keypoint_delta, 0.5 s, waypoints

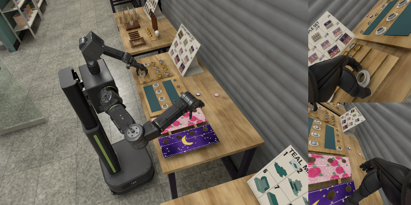R 114 867 784, 0 100 0, 52 0 85, 81, tips 13 -10 103, 18 89 104, 3 89 105, -11 90 102, -24 88 86. L -240 1055 1437, 3 100 0, -100 2 -2, 54, tips 13 -6 104, 20 -73 106, 5 -73 106, -8 -34 56, -18 -33 50. Base. Camera 1065, -9 70 71, 99 13 0

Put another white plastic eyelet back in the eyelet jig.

R500500500 L501505500496501501505500501t499500500i500499500m500500500r500500499l500500500 B500500500
